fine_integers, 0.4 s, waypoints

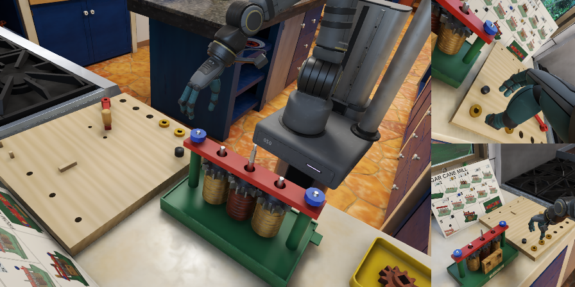R 417 -112 124, 0 0 -100, 99 -15 0, 46, tips 13 10 104, 18 69 105, 3 68 105. Base. Camera 846 267 471, -63 -48 -61, -67 74 11
41699,-11165,12381,-23802,-20439,-6,4619,1254,993,10428,1797,6900,10537,336,6844,10508,0,0,0

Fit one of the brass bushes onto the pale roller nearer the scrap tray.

41665,-11167,6796,-23825,-20442,34,4583,1281,1025,10424,1815,6912,10520,343,6887,10492,-19,-7,-1
